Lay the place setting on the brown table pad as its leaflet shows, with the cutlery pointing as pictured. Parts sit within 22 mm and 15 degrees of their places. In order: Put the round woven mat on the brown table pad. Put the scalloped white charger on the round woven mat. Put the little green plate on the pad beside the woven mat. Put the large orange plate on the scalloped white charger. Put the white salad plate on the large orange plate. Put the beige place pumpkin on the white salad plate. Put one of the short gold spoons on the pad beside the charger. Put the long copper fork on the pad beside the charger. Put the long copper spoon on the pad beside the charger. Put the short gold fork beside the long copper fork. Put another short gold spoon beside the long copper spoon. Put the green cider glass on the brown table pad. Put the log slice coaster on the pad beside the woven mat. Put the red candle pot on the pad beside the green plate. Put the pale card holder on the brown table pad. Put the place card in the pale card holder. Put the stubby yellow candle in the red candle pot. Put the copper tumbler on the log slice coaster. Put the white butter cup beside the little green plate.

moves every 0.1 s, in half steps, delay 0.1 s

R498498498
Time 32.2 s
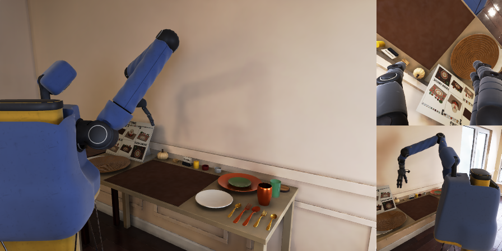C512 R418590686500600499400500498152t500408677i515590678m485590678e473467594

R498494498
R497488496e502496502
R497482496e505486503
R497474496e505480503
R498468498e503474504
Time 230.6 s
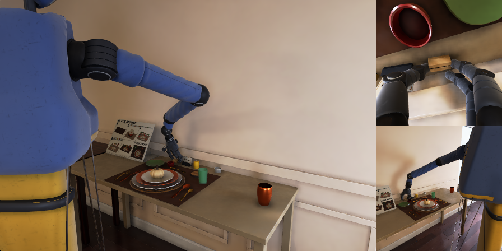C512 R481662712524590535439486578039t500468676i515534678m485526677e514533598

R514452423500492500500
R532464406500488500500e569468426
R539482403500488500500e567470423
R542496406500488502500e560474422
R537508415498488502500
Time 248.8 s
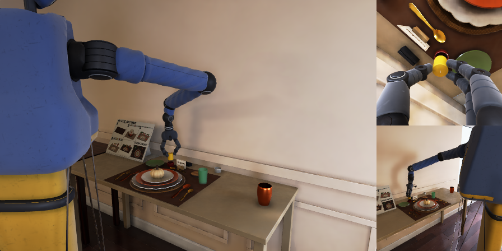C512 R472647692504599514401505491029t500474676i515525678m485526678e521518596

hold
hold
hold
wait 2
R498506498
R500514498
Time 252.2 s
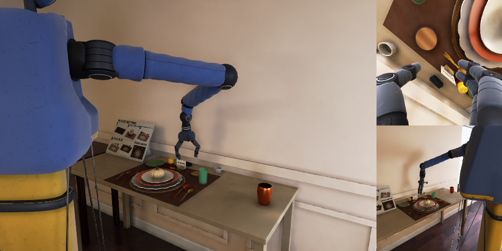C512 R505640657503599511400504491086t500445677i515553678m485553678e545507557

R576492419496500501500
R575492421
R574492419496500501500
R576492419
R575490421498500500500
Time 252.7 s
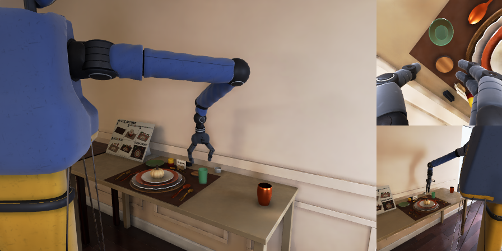C512 R525638635503600508400503491086t500445677i515553678m485553678e552502534

R576490419496500501500
R576492419
R577492421
R575492421498500500500
R574492419496500501500
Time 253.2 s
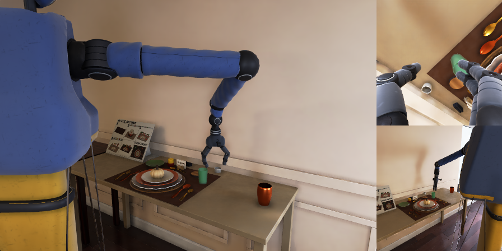C512 R546637613502600506400503491086t500445677i515553678m485553678e554495513

R577490421496502501500
R575490421
R576492419498500500500e501490441
R575492421496500501500e499494443
R578492419
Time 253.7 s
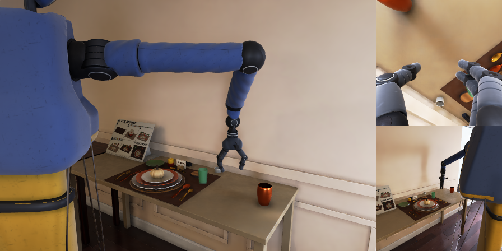C512 R566635592501600504400501491086t500445677i515553678m485553678e554489496

R578492415496500501500
R576492419
R577490421498500498500
R573492424498500498500e496490474
R566492429498500500500e497496478
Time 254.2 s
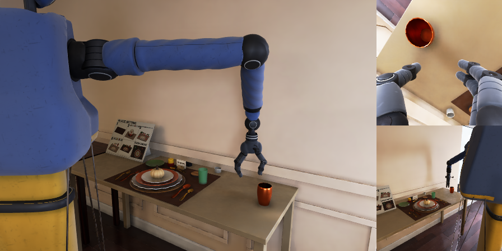C512 R587634570501600501400501491086t500445677i515553678m485553678e552484485

R559492436498500500500e498498486
R543494453
R526496470498500498500
R510496484
hold
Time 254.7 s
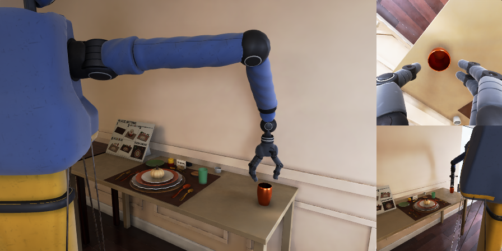C512 R598633557500600500400500491086t500445677i515553678m485553678e552482480

hold
hold
hold
R498512498
R498530498
R498542500
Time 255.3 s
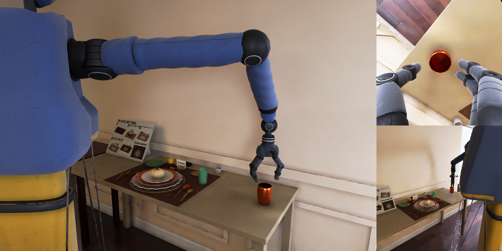C512 R599635556500600499400500491086t500445677i515553678m485553678e552483482

R498546500
R498546498
R498542498
R498534498
R496524499e504520524
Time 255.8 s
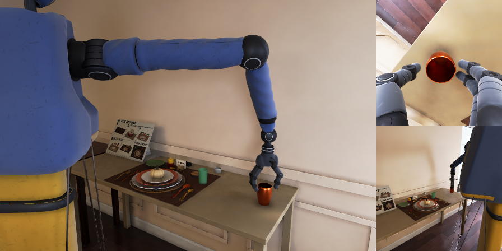C512 R599648557500600499400500491086t500445677i515553678m485553678e553487490

R496510499
hold
hold
hold
Rt500504500i500496500m500496500
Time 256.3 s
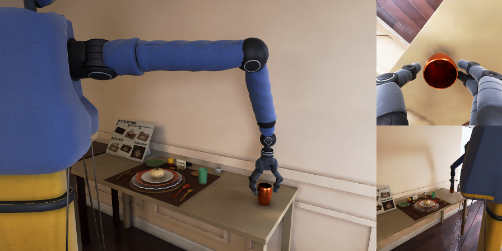C512 R599650557500600499400500491086t500445677i515553678m485553678e553488490

Rt500512500i500488500m500488500
hold
Rt500512500i500488500m500488500
Rt500501499i500499499m500499499
Rt500503499i500498499m500498499
Rt500507498i500496499m500496499
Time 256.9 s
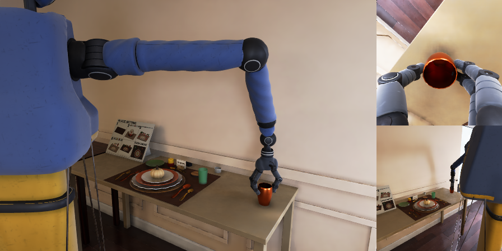C512 R599650557500600499400500491065t500455677i515543678m485543678e553488490

hold
Rt500508499i500494499m500493499
R498496498i500493499
R498494498
R498476500
R495456505
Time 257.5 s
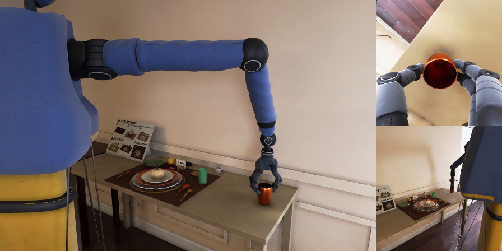C512 R599649557500600499400500491063t500457676i515542678m485543678e553487489

R482448529
R469450560
R460468581
R456488590
R450498595
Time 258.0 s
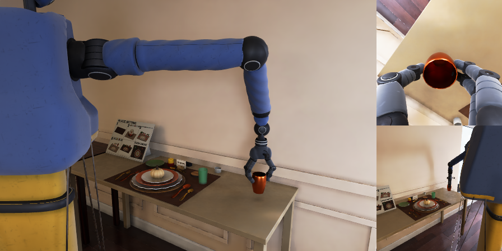C512 R591640573500600500400500491063t500457676i515542678m485542678e554488494

R450498593
R446496592
R443496586
R439496585
R438498581
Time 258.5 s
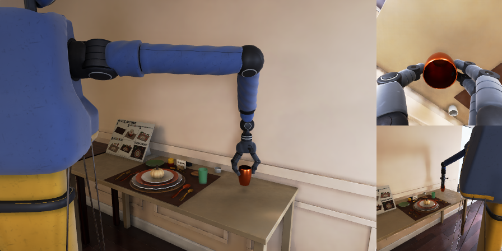C512 R578640598500600499400500491063t500457676i515542678m485542678e555494510

R436496579
R429496578
R425496579
R425498573
R422498567
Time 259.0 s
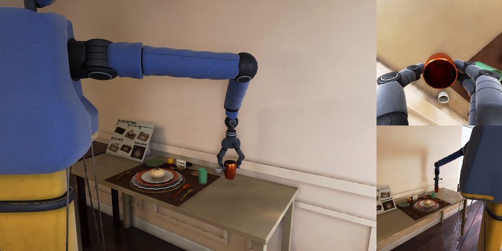C512 R560641620500600499400500491063t500457676i515542678m485542678e553500527

R419496564e487518569
R415496562e485514569
R413494563e483512570
R411496555
R409496553
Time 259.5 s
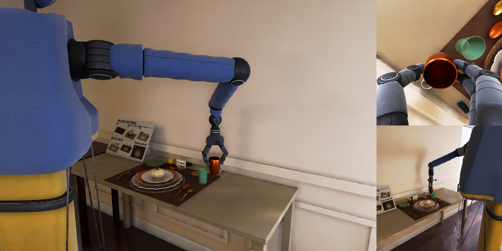C512 R538641638500600499400500491063t500457676i515542678m485542678e550503544

R409498549
R410498545502500502500
R422504535
R443514523
R468522513
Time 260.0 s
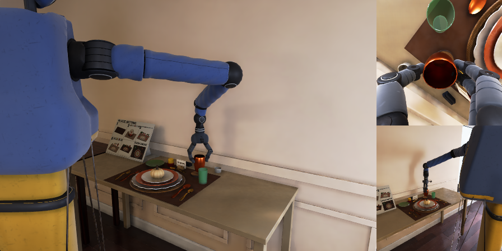C512 R517643649500600500400500491063t500457676i515542678m485542678e545507557

R488524504
R498512498
hold
hold
hold
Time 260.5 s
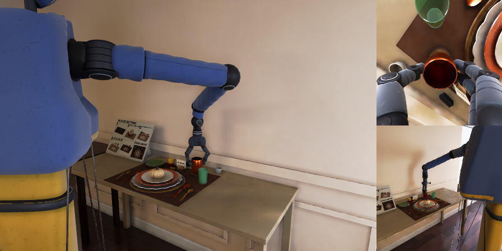C512 R516647650500600500400500491063t500457676i515542678m485542678e544509559

R500498498t500506500i500496500m500495500
R500500498t500502500i500499500m500498500
Rt500499500i500501500m500501500
R498492498t500498500i500502500m500502500
R497474496t500497500i500503500m500503500
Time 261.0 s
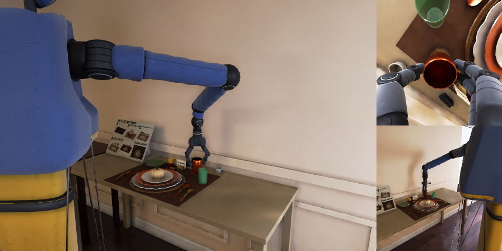C512 R516647650500600500400500491066t500455677i515544678m485544678e544509559

R502452498t500496500i500504500m500504500
R517434505502506500500
R536430512504512499500
R564450520506518499500e508482485
R590470528510526498500e507488483
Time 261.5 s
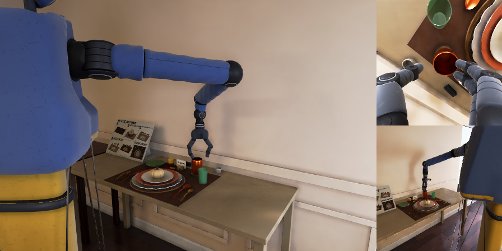C512 R524633652500600503400500499074t500451677i515547678m485548678e547504553

R599482535512528500500e506494485
R596490533512528498500
R588514529510526498500
R571544523510522498500
R543564513508514499500
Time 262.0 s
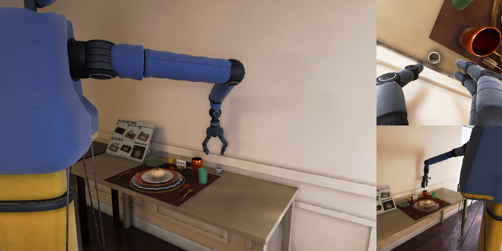C512 R549636661502599511403499523074t500451677i515547678m485548678e547505552

R517568503
R500558500
R496536499
R495516495
hold
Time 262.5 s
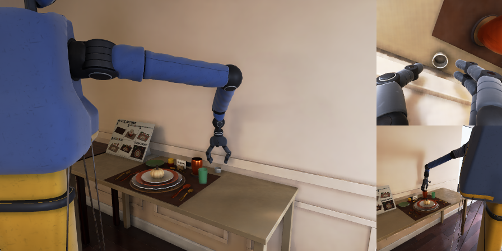C512 R552649661503599513403500525074t500451677i515547678m485548678e545510555

hold
hold
hold
R500514500t500505500i500495500m500495500
R500530502e488514526
R498536502t500505500i500495500m500495500
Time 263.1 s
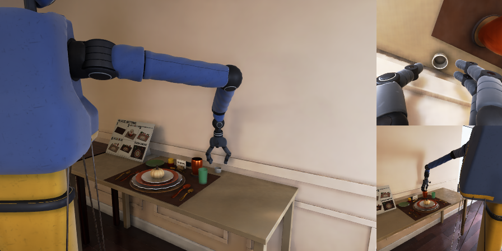C512 R552652661503599513403500525069t500453677i515545678m485545678e544511557

R498528502t500505500i500495500m500495500
R500526500t500501500i500499500m500499500
R500524502t500504500i500497500m500497500
R498524500t500501500i500499500m500499500
R498518500t500505499i500497499m500496499
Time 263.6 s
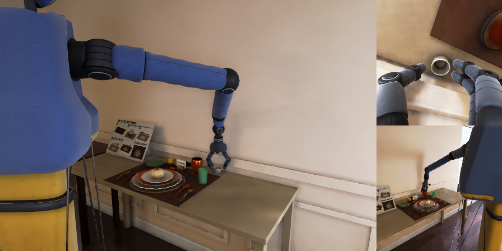C512 R552661663503599513403500525059t500459677i515540678m485541678e542515560

R500510500t500502500i500499500m500499500
Rt500504499i500497500m500497500
Rt500499500i500500501m500500501
hold
hold
hold
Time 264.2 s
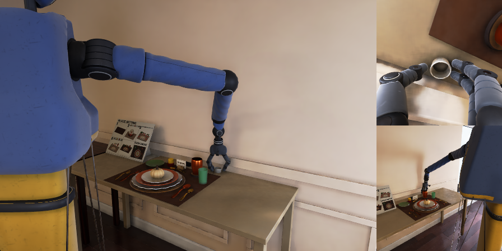C512 R552663663503599513403500525056t500461676i515539678m485539679e542516561

Rt500508501i500491500m500491500
Rt500511501i500487500m500487500
Rt500512500i500487499m500487499
Rt500502499i500498499m500497499
Rt500505498i500498499m500497499
Rt500508497i500496498m500495498
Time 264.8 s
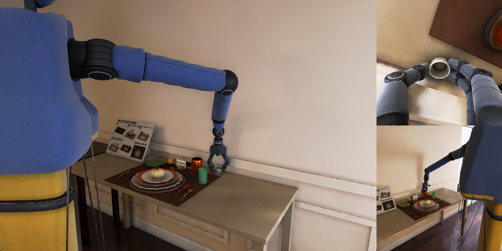C512 R552663663503599513403500525040t500468677i515530678m485531679e542516561

hold
Rt500509498i500494499m500493498
R497484496
R497462492
R491434491
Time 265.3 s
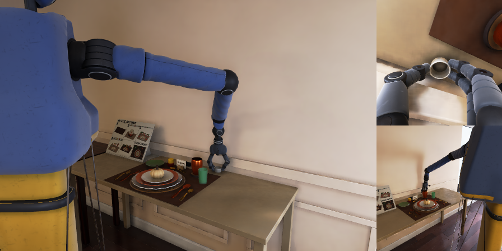C512 R552660662503599513403500525039t500469677i515530678m485530678e543514559

R482410491
R457412499
R429434511
R405462525e487496534
R396482533e480504550
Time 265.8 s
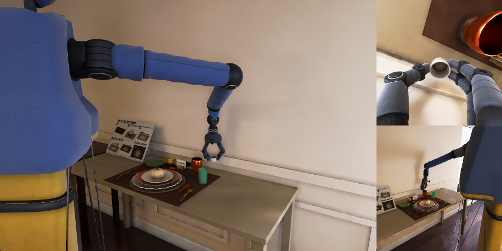C512 R538643664503599513403500525039t500469677i515530678m485530678e545508556

R394492533e476510554
R393494529
R393494529
R394492531
R394494531
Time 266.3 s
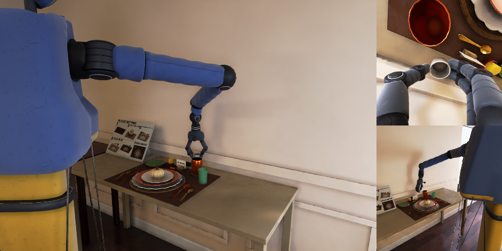C512 R511642674503599513403500525039t500469677i515530678m485530678e539511570

R394496531
R394496531e461512561
R396494531e457510563
R394492531e454516564
R394494531e451520562
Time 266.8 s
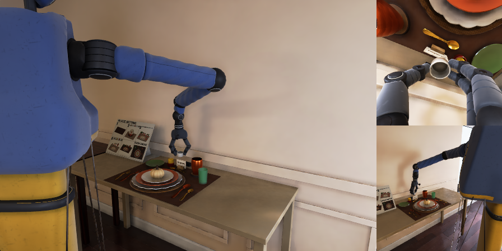C512 R483641684503599513403500525039t500469677i515530678m485530678e529514586

R394494531e449514563
R396494531
R394494531
R396496531
R403516528
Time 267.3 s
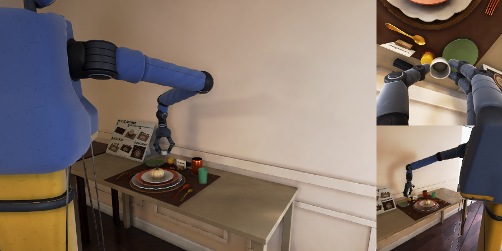C512 R455641694503599513403500525039t500469677i515530678m485530678e514518603

R422546520e441530548
R447568512
R477572506
R494560499
R498542498
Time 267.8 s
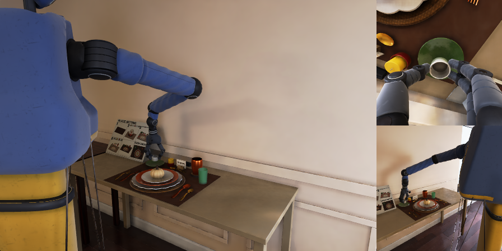C512 R443657698503599512403500525039t500469677i515530678m485530678e503527611

R499524496
R500508498
hold
hold
hold
hold
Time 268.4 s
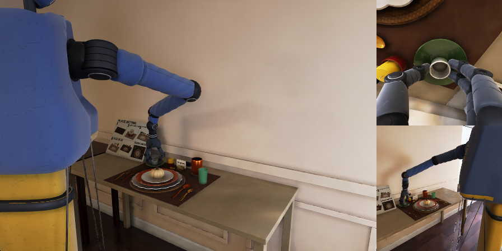C512 R443661698503599513403500525039t500469677i515530678m485530678e502529611

Rt500506499i500495499m500495499
R500498498t500502500i500498500m500498500
Rt500499500i500501500m500501500
R498494498t500498500i500502500m500502500
R497476496t500497500i500504500m500503500
R499454496t500496500i500504500m500504500
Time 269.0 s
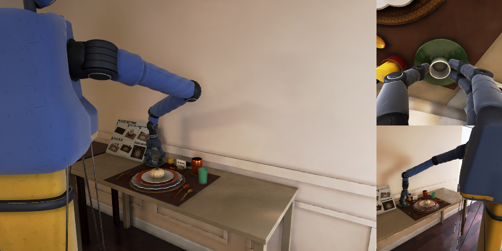C512 R443661697503599513403500525043t500467677i515532678m485532679e503529611

R500426498
R496406499e514454502
R495396493
R493396483
R486406462
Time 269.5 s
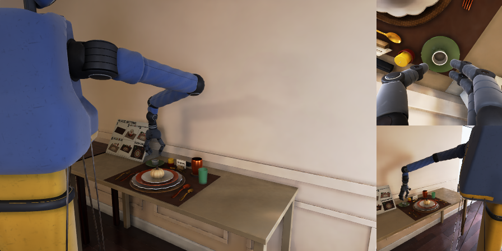C512 R443639696503599514403500525050t500463677i515535678m485536679e509517609

R481418442
R474434425e524454486
R472452411e524448486
R467462406e518452489
R466468402e517456489
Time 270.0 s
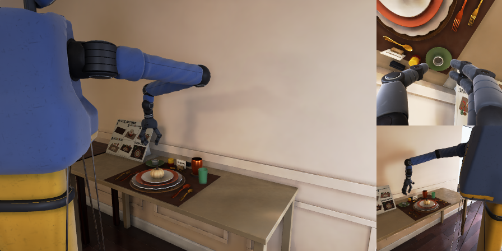C512 R437622679503599514403500525050t500463677i515535678m485536679e516505604

R466470402e515450492
R468472402e513456492
R468470400e511464492
R466470402e504460499
R466472400
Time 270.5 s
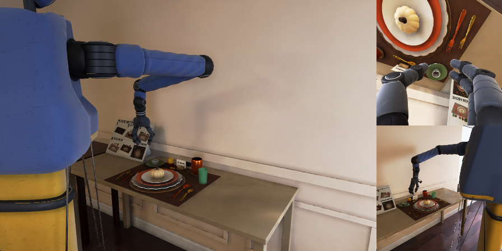C512 R428614654504599514403500525050t500463677i515535678m485536679e518493602

R468472404
R472476413
R476478427
R479484445e484446515
R486488464e489446510
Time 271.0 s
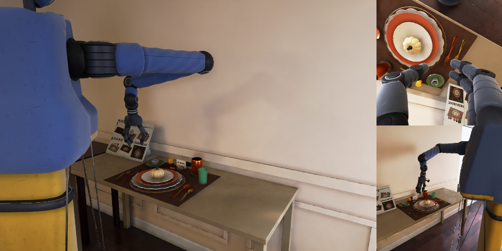C512 R421608632503599514403500525050t500463677i515535678m485536679e516488604

R491490483e498478500
R496498490
hold
hold
hold
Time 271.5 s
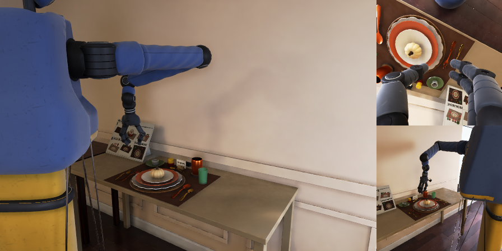C512 R420607629504599513403500525050t500463677i515535678m485536679e515485605

hold
hold
hold
hold
hold
